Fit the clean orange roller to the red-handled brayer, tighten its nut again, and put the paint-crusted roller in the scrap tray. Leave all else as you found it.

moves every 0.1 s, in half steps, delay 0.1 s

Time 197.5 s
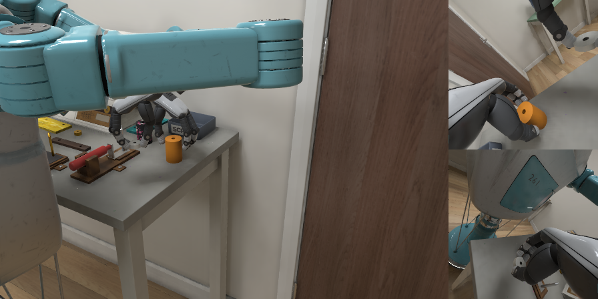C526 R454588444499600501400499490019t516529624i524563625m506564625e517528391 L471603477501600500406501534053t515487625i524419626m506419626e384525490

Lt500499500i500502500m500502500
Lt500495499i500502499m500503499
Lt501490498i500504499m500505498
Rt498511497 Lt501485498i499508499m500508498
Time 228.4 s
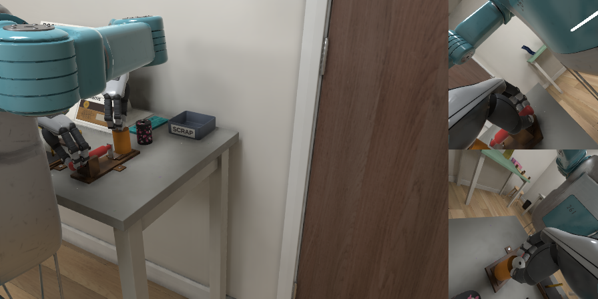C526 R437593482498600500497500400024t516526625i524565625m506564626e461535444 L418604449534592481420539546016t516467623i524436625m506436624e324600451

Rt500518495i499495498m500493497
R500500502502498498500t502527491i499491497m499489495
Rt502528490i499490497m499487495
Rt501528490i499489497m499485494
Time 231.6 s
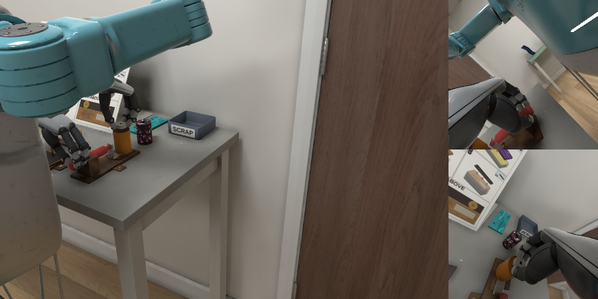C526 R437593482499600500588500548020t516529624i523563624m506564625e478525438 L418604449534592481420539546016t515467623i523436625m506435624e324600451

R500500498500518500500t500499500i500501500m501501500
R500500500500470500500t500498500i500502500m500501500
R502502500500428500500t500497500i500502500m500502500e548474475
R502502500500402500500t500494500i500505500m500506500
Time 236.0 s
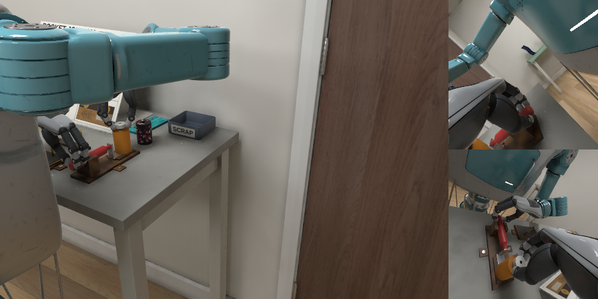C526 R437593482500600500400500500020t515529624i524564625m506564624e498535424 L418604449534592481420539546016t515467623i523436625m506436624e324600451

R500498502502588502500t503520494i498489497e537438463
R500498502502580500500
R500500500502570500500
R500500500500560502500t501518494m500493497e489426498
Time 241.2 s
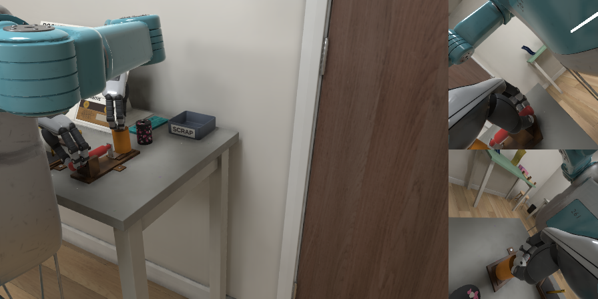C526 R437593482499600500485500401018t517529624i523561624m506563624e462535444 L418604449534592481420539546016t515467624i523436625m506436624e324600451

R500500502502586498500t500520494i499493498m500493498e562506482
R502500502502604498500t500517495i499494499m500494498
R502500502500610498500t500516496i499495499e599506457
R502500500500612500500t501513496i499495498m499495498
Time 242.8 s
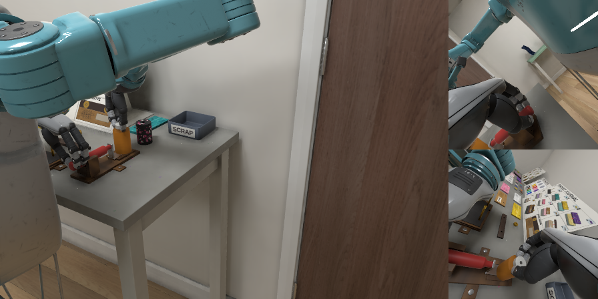C526 R437593482500600500454500589018t516530624i524562625m507565625e502518419 L418604449534592481420539546016t515467623i523436625m506436624e324600451

R500500502500590500500t500511497i499496499m499494498
R500500502500600500500t500510497m499495498e461522544
R502500502500608500500
R502500502500612500500t500509498e430518561
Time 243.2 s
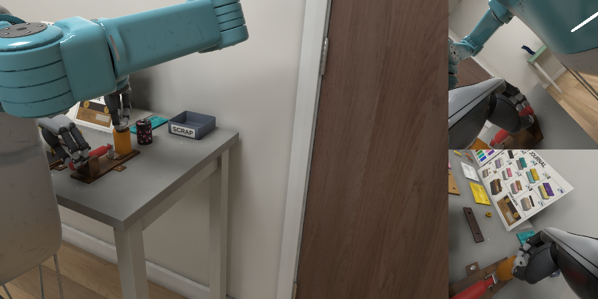C526 R437593482499600500522500598019t516529624i524562625m506564624e495523426 L418604449534592481420539546016t515467623i523436625m506436624e324600451

R502500502500612498500t500510498
R500500500500612498500t500511497e420524553
R500500500500602498500t500506498i500498499m500497499
R502502498500580498500t500501500i500499500m500499500e443518529
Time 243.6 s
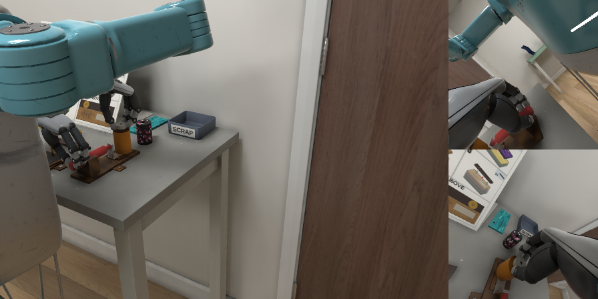C526 R437593482499600500588500547020t516529624i524562625m506565625e480528437 L418604449534592481420539546016t515467623i523436625m506436624e324600451

R500500498500542498500t501499500i500501500m500501500e467492516
R500500498500494498500t500498500i500502500m500501500e498472500
R500502500500448500500t500498500i500502500m500502500e529470485
R502502500500414500500t500497500i500502500m500502500e562482467
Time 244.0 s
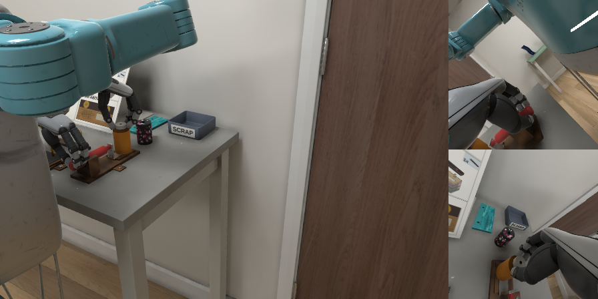C526 R437594482500600500581500558024t516526624i524565625m506567625e478525438 L418604449534592481420539546016t515467623i523436625m506436624e324600451

R502500500500396500500t500495500i500507500m500505500
R502498500500390500500t499495500
R500498500500388500500t499497500e578480439
R500500500500388500500
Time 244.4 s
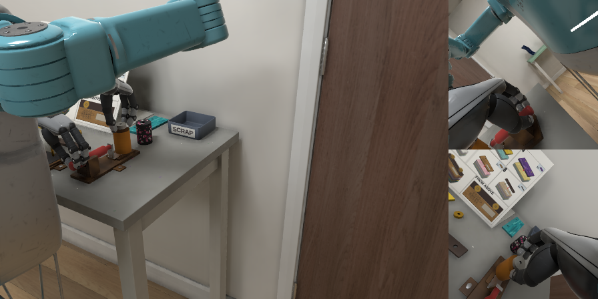C526 R437594482500600500527500596034t515522625i524571625m506571625e494522428 L418604449534592481420539546016t515467623i523436625m506436624e324600451

R500498500500392502500e555480444
R500498500500402502500
R500498500500410502500e513460477
R500500502500424502500
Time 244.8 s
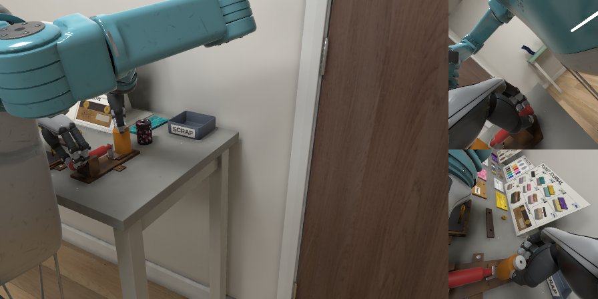C526 R437594481501600499457501590034t515522625i524571625m506571625e501517419 L418604449534592481420539546016t515467624i523436625m506436624e324600451

R501498504500438502500
R501498504500446502500e504512499
R501498504502446502500e519558494
R500500502500436500500e520598496
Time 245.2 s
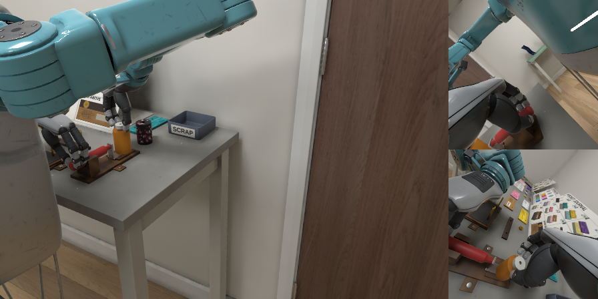C526 R437593482500600500420500561035t515522625i524571625m506571625e502518419 L418604449534592481420539546016t515467624i523436625m506436624e324600451

R502500500500424500500e503610505
R502500498500414500500 Li499512496m500508498
R500502500502404500500
R498502502502394500500
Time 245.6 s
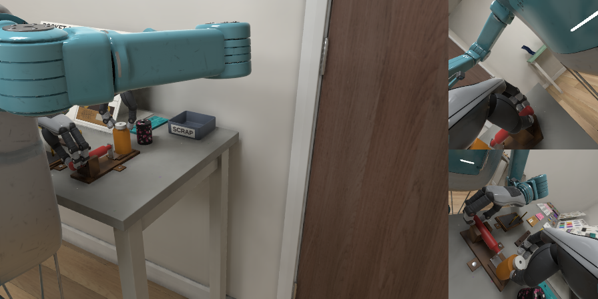C526 R437593482500600500401500511035t515522625i524571625m506572625e499536423 L418604449534592481420539546016t515467624i524436625m506435625e324600451

R498502500500388500500
R500500500500388498500e405500569
R500500500502388498500e398484564 Lt501484494i499511496
R500498502502388498500t500505500i500497500m500497500 Lm499507497
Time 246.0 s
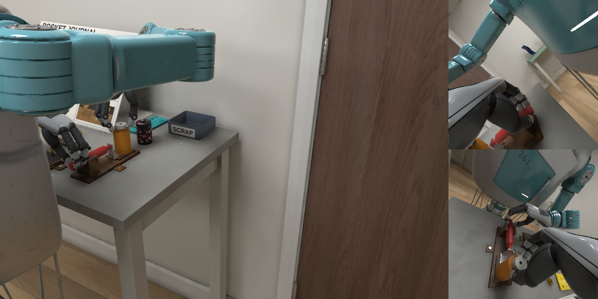C526 R437593482498600500430499429034t515522625i524571625m506571625e481538436 L418604449534592481420539546016t515467623i524436625m506436625e324600451

R500500502501390496500t500506500i500496500m500496500 Lt501484495
R500500502503394495500t500506500i500496500m500496500e411484534
R500500502503412495500t500505500i500496500m500496500 Lt501482494m500508497
R500500502501434496500t500500499i500496500m500496500 Lt501481493i498512496
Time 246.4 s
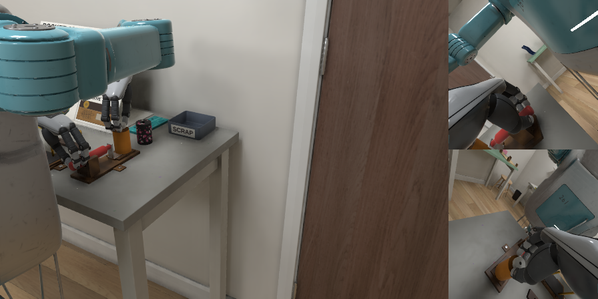C526 R437593482498600500490499401025t516526625i524566625m506566625e464535444 L418604449534592481420539546016t515467624i524436625m506436624e324600451

R500500502501464496500t499504499i499500500m500499500
Rt500514496i499496498m500497498
Rt501525492i498491497m500492496
Rt501531488i498488496m499489495
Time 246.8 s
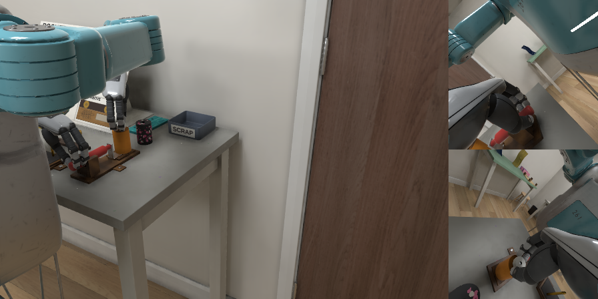C526 R437593482498600499500499400018t518530624i523563624m506564624e461535444 L418604449534592481420539546016t515467623i524436625m506436624e324600451

hold
R500500500502514498500i499489497m499489496
R500500500502536498500
R500502500502566498500t501526490e541502489
R500502500502592498500t501524491i499491497m500490496
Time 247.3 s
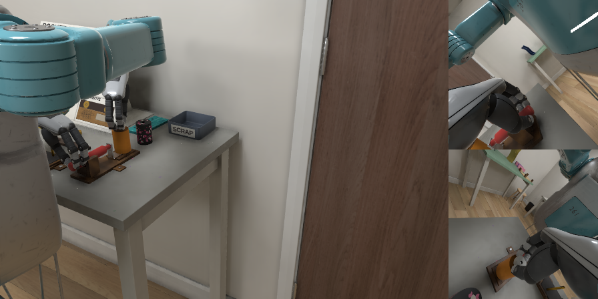C526 R437593482499600500483500401017t517531624i524562624m505564624e465536443 L418604449534592481420539546016t515467623i524436625m506436624e324600451

R500502500502606498500t500522493i499492498m500491497
R500500502500610498500t500519493i499494498m501492497e601504457
R500500502500612500500t500518494i499495498m501493497
R502500502500612500500t501515495m500493497e602496436
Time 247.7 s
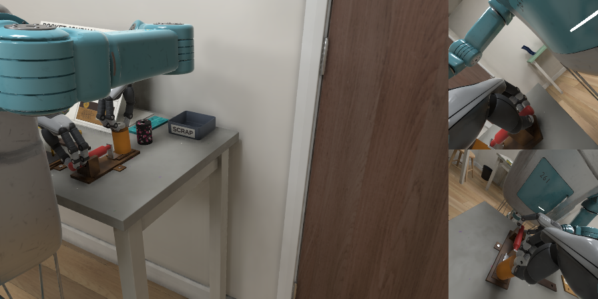C526 R437594482500600500421500439018t516531624i524563625m506565624e484537435 L418604449534592481420539546016t515467623i524436625m506436624e324600451

R502500502500612502500t501514496i499495498
R502500502500612502500t502515495i498494498e580478435
R500500502500604502500t502518494i498492498m499490496
R501500504502590500500t502519494e540444460
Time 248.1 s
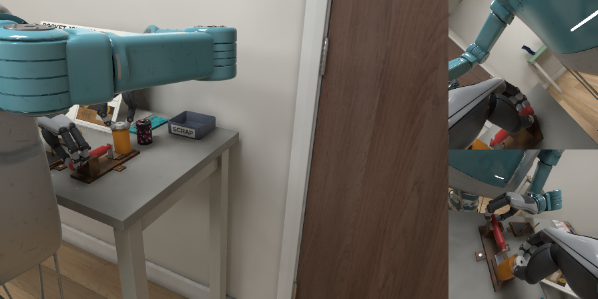C526 R437594482500600499403500523018t516531624i523564624m506565624e500533422 L418604449534592481420539546016t515467623i524436625m506436624e324600451

R501500504502582500500t502521493i499490497m500489496
R503500503502572500500e506426488
R503500503502562502500e491422498
R502500502500558500500
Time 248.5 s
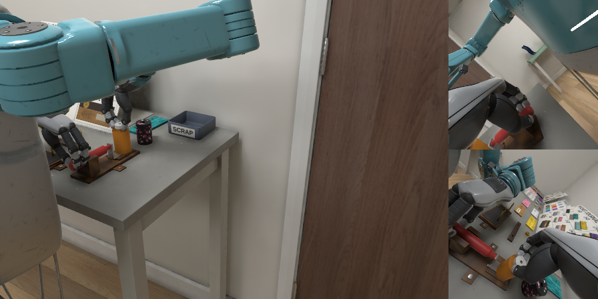C526 R437594482500600500424500565018t517531624i524563624m507565624e502518419 L418604449534592481420539546016t515467623i524436625m506436624e324600451

R502500502500558500500
R500500502500566500500t500520494i498492498m499490497
R500500502500576500500t500519494
R501500504500584500500t501518494m499491497e486530522
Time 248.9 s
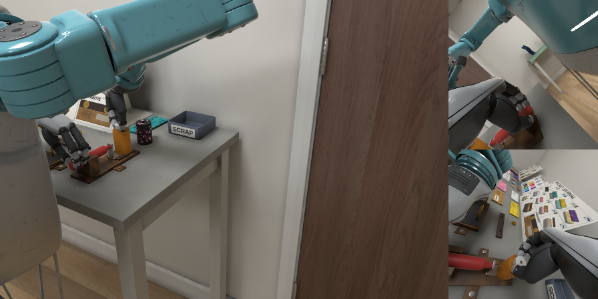C526 R437594482500600500466500594018t517531624i523563625m506565624e501518420 L418604449534592481420539546016t515467623i524436625m506436624e324600451

R501500504500596500500t501517495i499493498m500492497 Lt502482493
R503500503500606500500t500515495i499494498m500493497e446518553
R502500502500612500500t500513496i499495499m500494498
R502500502500612498500i499496499m500495498e423520560 Lt503480493m499509496
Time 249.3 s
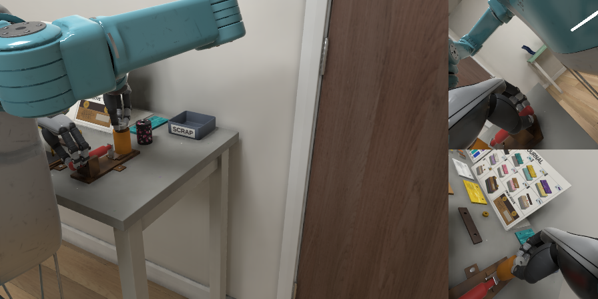C526 R437594482499600500537500593018t517530624i523563625m506564624e492522429 L418604449534592481420539546016t515467623i524436625m506435624e324600451

R502500502500612498500t500513496
R500502500500604498500t500509498i500497499m500497499e422526546 Li498513496m500510496
R502502500500586498500t500502500i500499500m500499500
R502500500500554498500t500499500i500501500m500501500
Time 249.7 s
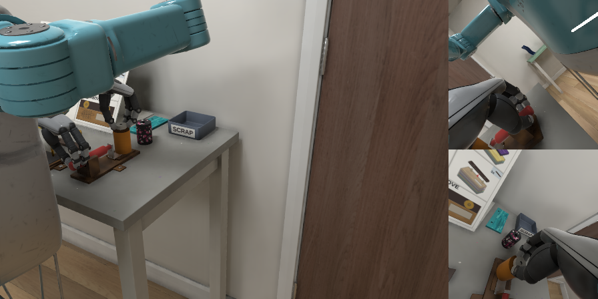C526 R437594482500600501590500544020t516529625i523563625m506565625e477528439 L418604449534592481420539546016t515467623i524436625m506436624e324600451

R500502498498504500500t501499500i500502500m500501500
R500502498500456500500t501499500i500503500m500502500
R502500500500420500500t501498500i500503500m500502500e553472472
R502500500500400500500t499494500i500506500m500505500 Lt502482494i498512496m499509497
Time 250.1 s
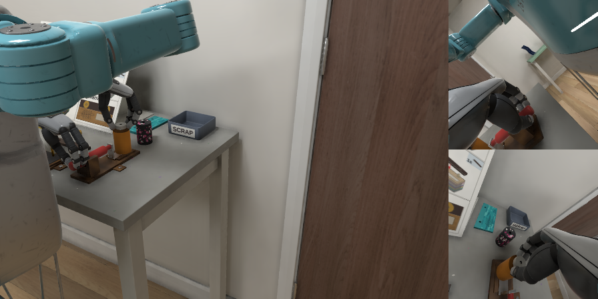C526 R437594482500600501583500555024t518527625i523566625m506567625e481526437 L418604449534592481420539546016t515467623i524436625m507436624e324600451

R502500500500390500500t498493499e578470447
R500500500500388500500t498495499
R500500500500388500500t498499500e570480439
R500498500500390502500i500501500 Lm500508497
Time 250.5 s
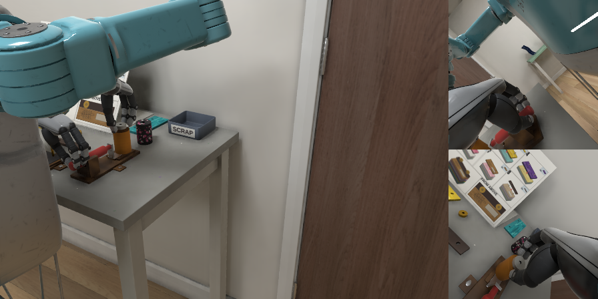C526 R437594482500600500521500598035t516521624i523571625m506571625e496521425 L418604449534592481420539546016t515467623i524436625m506436624e324600451

R502498498500400502500e541476454
R500500500500408502500e511454477
R500500500500422502500m500501501 Lt502483494
R501496504500438502500
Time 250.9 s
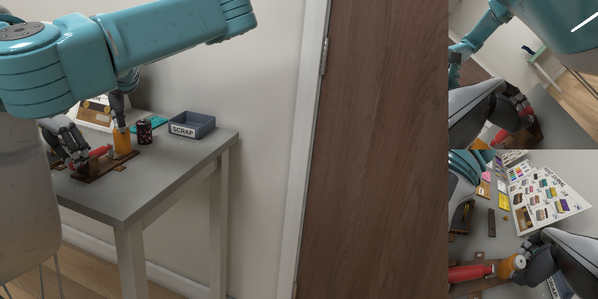C526 R437594482500600500448501585035t515522624i523572625m506571625e500513419 L418604449534592481420539546016t515467623i524436625m506436624e324600451

R501498504500448502500e500500500
R501498504502450500500e519550494
R502500502500444500500e525586492
R502500500500432500500e514608499
